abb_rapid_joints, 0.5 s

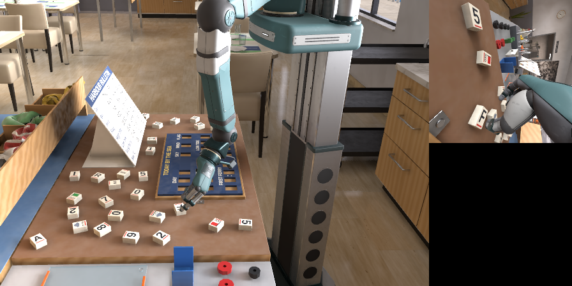R joints -35 96 98 -66 -54, 436 240 851, 61 -16 -77, 26 97 0, 32, tips 15 14 125, 15 79 125, 6 43 74. Torso joints 966. Base. Camera 635 1239 1540, -25 -86 -44, -96 27 2
MoveAbsJ [-34.9,96.4,98.0,-66.3,-53.9], vmax, fine, tool0;
g_MoveTo 31.7;
Set_thumb [15.2,14.5,124.5];
Set_index [14.7,79.0,125.3];
Set_middle [6.1,43.3,74.1];
Set_torso [965.9];
Set_base [0.0,0.0,0.0];

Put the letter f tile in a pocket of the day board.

MoveAbsJ [-32.6,101.7,94.2,-72.0,-60.1], vmax, fine, tool0;
g_MoveTo 31.9;
Set_thumb [15.3,14.7,124.5];
Set_middle [6.1,43.0,74.1];
